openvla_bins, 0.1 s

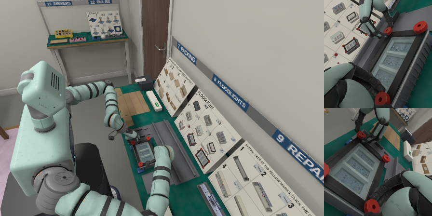R -27 278 978, -3 75 66, -19 -65 74, 19, tips 12 23 104, 18 55 105, 4 55 104. L -173 206 1051, -4 74 67, -100 -2 -5, 20, tips 13 -23 104, 18 -56 105, 3 -56 105. Base. Camera 920, 4 -74 -67

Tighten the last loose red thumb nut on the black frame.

127 128 129 126 160 156 13 128 128 128 128 128 128 128 128 128 128 128 128 127 156 153 13 128 128 128 128 128 128 128 128 128 128 128 128
